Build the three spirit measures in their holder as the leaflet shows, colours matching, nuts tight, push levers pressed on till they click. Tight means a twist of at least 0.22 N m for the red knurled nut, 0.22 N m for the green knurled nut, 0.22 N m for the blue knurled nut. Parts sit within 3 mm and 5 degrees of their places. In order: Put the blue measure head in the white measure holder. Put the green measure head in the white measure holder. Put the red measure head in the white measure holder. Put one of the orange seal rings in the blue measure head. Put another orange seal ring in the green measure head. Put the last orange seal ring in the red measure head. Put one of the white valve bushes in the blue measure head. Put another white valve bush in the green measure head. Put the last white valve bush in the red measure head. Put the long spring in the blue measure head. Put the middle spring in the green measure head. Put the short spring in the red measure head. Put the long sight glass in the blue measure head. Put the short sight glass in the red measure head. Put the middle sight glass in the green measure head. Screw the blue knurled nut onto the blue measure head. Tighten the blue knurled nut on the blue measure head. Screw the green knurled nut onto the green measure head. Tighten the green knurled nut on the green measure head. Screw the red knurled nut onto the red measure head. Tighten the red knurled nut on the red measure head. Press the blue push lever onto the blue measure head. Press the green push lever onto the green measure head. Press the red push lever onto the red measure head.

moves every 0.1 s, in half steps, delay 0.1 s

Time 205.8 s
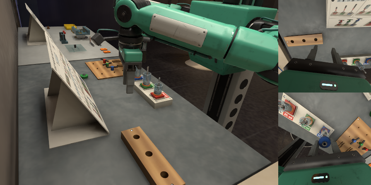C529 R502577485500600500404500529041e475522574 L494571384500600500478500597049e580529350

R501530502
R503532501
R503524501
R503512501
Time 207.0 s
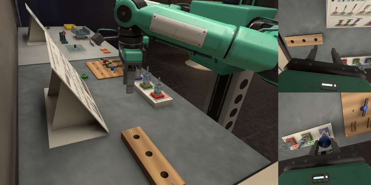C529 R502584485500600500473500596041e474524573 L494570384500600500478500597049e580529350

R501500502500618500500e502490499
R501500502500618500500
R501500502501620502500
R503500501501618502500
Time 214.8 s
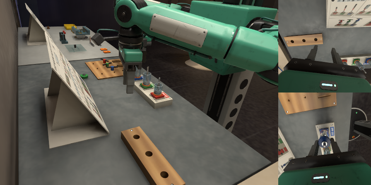C529 R502584485501600500592499540041e475521573 L494571384500600500478500597049e580529350

R501500502501618502500
R501500502501618502500e501488497
R499500503501618502500
R499500503501618502500
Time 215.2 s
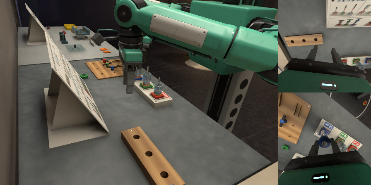C529 R502584485501600500590499456041e475520573 L494571384500600500478500597049e580529350

R502500503501618502500e500494496
R502500503501618502500
R502500503501618502500e501488497
R502500503502618499500
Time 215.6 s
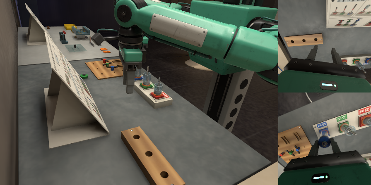C529 R502584485500600499524499403041e475518573 L494570384500600500478500597049e580529350

R502500503502618499500
R502500503502614499500e500492493
R502500503502594499500
R503498501502570499514
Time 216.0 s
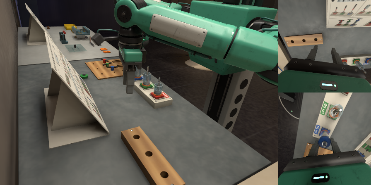C529 R502585485500600499442499418041e476517574 L494571384500600500478500597049e580529350

R503498501502536499509
R503498501503512501500
hold
R501498502500494500500
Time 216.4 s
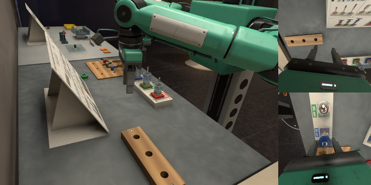C529 R502585485500600500419500441050e476516573 L494571384500600500478500597049e580529350

R501498502500464500500
R501498502500428500500e499506498
R502500499500402500500
R502500499500390500500e498504501
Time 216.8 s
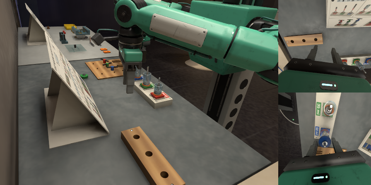C529 R502584485500600500438500422050e476516573 L494571384500600500478500597049e580529350

R503498501500382500500
R503498501500382500500
R503500501500384500500
R503498501500382500500e497510499
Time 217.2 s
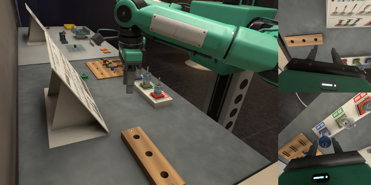C529 R502585485500600500516500401050e475518573 L494571384500600500478500597049e580529350

R503498501500380500500
R502498499498382501500e499508498
R500500500500384500500
R501498502500384500500e500504500
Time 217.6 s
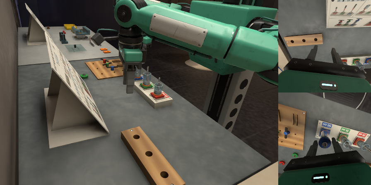C529 R502585485500600500586500449050e475520573 L494571384500600500478500597049e580529350

R503498501500382500500
R503498501500382500500
R503500501500382500500e497512499
R501498502500384500500
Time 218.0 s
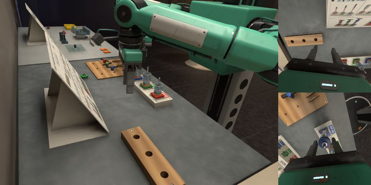C529 R502585485500600500594500533050e475522573 L494571384500600500478500597049e580529350

R501498502500382500500e500504500
R503500501500382500500
R503500501500382500500
R503500501500382500500e498510497
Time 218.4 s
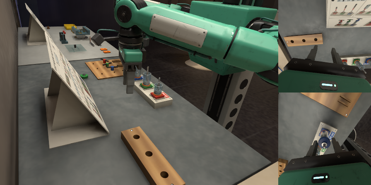C529 R502585485500600500536500593050e475523574 L494571384500600500478500597049e580529350

R503498501500382500500
R503496501500382500500
R503498501500382500500e500504496
R503498501500380500500
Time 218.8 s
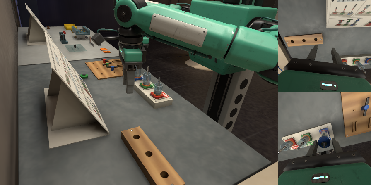C529 R503585485500600500453500588050e474525574 L494571384500600500478500597049e580529350

R503498501501382502500
R501498502501384502500e499504498
R500498500500406500500
R500498500500432500500
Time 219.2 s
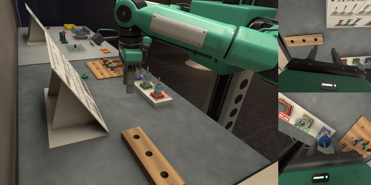C529 R503585485500600500402500521050e474526573 L494571384500600500478500597049e580529350

R503498501500462500500
R503500501500486500460
R503498501500500500460
R503498501500502500460
